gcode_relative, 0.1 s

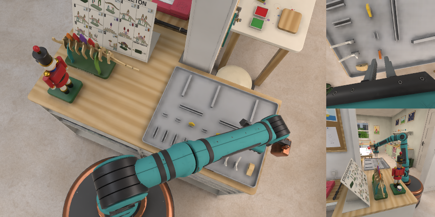R 501 -450 85, 0 0 -100, 100 0 0, 22. Base. Camera 135 -189 1146, 32 13 -94, 39 -92 1

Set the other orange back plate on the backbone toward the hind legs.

G91 G1 X-0.5 Y-0.4 Z-6.4
